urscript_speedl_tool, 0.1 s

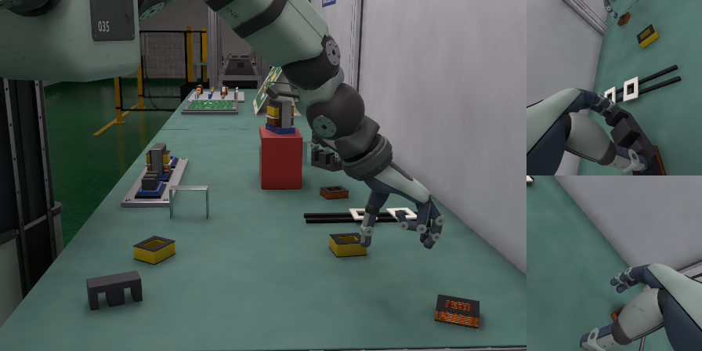R 181 267 677, -1 100 6, 100 0 8, 70, tips 13 -2 105, 20 81 105, 5 81 106, -8 34 56. L 134 242 1076, 0 100 0, -62 0 78, 60, tips 12 -1 106, 20 -73 106, 5 -74 105, -9 -36 47. Base. Camera 342, 0 26 97, 100 -1 0

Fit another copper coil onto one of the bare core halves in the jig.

speedl(in_tool([-0.109, 0.080, 0.016, 0.00, -0.12, 0.64]), a=5) # right
rq_move(32) # right
set_thumb([0.000, 0.000, 0.000]) # right
set_index([0.000, 0.000, 0.000]) # right
set_middle([0.000, 0.000, 0.000]) # right
set_ring([0.000, 0.000, 0.000]) # right
speedl(in_tool([0.209, 0.193, -0.003, -0.02, 0.01, 0.37]), a=5) # left
rq_move(111) # left
set_thumb([0.000, 0.000, 0.000]) # left
set_index([0.000, 0.000, 0.000]) # left
set_middle([0.000, 0.000, 0.000]) # left
set_ring([0.000, 0.000, 0.000]) # left
set_base([0.000, 0.000, 0.00])
